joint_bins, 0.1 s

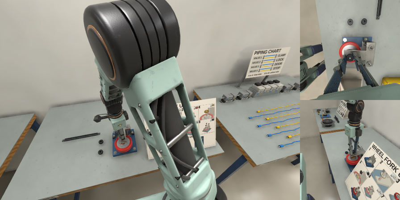R joints -38 23 -14 120 9 38 93, 398 180 130, 0 0 -100, 97 25 0, 26. Torso joints 452. Base. Camera 2 116 716, 73 -17 -66, -23 -97 0

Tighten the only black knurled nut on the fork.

119 129 117 128 135 129 168 28 128 128 128 128
